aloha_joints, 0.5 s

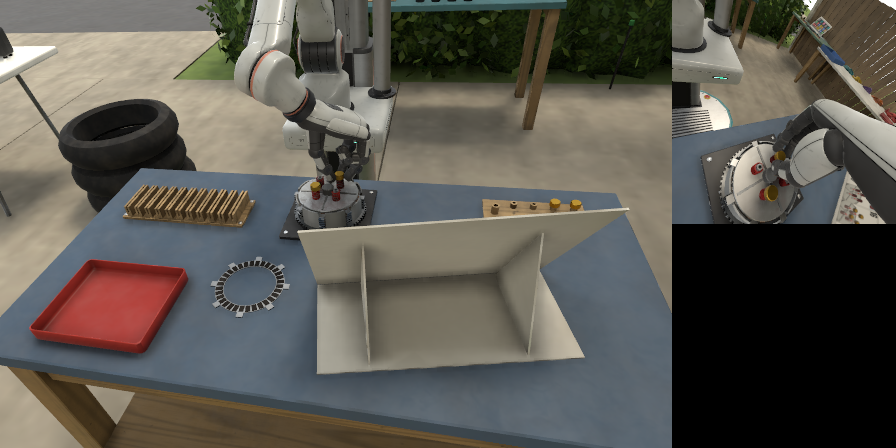R joints -4 23 96 -3 104 -166, 506 129 104, -2 0 -100, -64 77 1, 13, tips 22 46 177, 34 80 179, 9 82 178, -14 58 93, -30 55 84. Torso joints 475. Base. Camera 1305 315 636, -75 -19 -64, -19 98 -7
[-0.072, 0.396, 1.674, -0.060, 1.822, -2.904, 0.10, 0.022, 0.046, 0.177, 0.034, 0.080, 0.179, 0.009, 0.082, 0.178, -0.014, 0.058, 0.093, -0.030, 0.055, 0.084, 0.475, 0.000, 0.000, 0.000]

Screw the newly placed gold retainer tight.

[-0.015, 0.281, 1.834, 0.181, 1.553, -2.556, 0.00, 0.023, 0.063, 0.173, 0.032, 0.073, 0.175, 0.009, 0.075, 0.175, -0.014, 0.058, 0.086, -0.029, 0.057, 0.078, 0.475, 0.000, 0.000, 0.000]
